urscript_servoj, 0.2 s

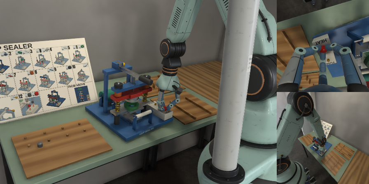R joints 5 26 130 2 17 -52, 348 -34 64, 0 0 -100, 71 70 0, 12, tips 0 -13 145, 14 7 145, -12 7 145. Torso joints 280. Base. Camera -325 650 571, 71 -56 -43, -60 -80 7
servoj([0.0904, 0.4572, 2.2648, 0.0394, 0.2884, -0.9053])
rq_move(233)
set_thumb([0.000, -0.013, 0.145])
set_index([0.014, 0.007, 0.145])
set_middle([-0.012, 0.007, 0.145])
set_torso([0.280])
set_base([0.000, 0.000, 0.0000])

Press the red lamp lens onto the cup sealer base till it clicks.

servoj([0.0887, 0.4527, 2.2693, 0.0371, 0.2886, -0.9014])
rq_move(226)
set_thumb([0.000, 0.010, 0.131])
set_index([-0.016, -0.009, 0.123])
set_middle([0.017, -0.010, 0.122])
